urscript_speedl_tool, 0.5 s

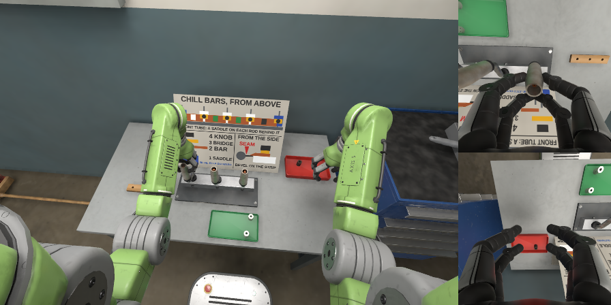R 324 614 344, 0 100 1, -100 0 8, 40, tips 18 -28 147, 18 28 147, -18 28 146, -18 -28 146. L -163 668 408, 0 100 0, -100 0 9, 20, tips 19 17 145, 18 -19 145, -18 -4 146, -18 4 146. Base. Head 5 55. Camera 1638, 0 82 57, 100 0 0

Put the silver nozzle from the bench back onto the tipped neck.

speedl(in_tool([0.001, 0.000, 0.000, 0.00, 0.00, 0.00]), a=5) # right
rq_move(174) # right
set_thumb([0.000, 0.000, 0.000]) # right
set_index([0.000, 0.000, 0.000]) # right
set_middle([0.000, 0.000, 0.000]) # right
set_ring([0.000, 0.000, 0.000]) # right
speedl(in_tool([0.001, 0.000, 0.009, 0.00, 0.00, 0.00]), a=5) # left
rq_move(244) # left
set_thumb([0.000, 0.000, 0.000]) # left
set_index([0.000, 0.000, 0.000]) # left
set_middle([0.000, 0.000, 0.000]) # left
set_ring([0.000, 0.000, 0.000]) # left
set_base([0.000, 0.000, 0.000])
set_head([0.00, 0.00])
